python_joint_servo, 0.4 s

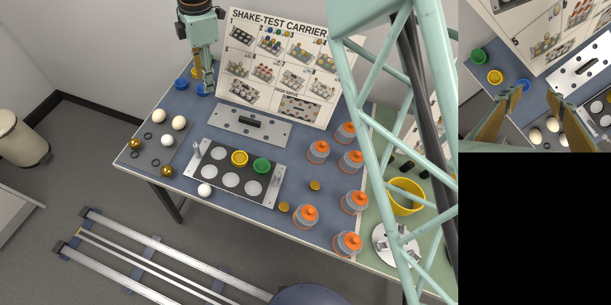R joints 40 47 74 0 60 94, 737 -597 96, -2 1 -100, -72 70 2, 70. Torso joints 59. Base. Camera 404 -31 680, 20 -47 -86, -92 -39 0
arm.servo_j([0.701, 0.823, 1.298, -0.002, 1.041, 1.644])
arm.gripper.move(0.070)
torso.move(0.059)
base.move(0.000, 0.000, 0.000)

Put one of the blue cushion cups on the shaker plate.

arm.servo_j([0.701, 0.902, 1.222, -0.003, 1.018, 1.652])
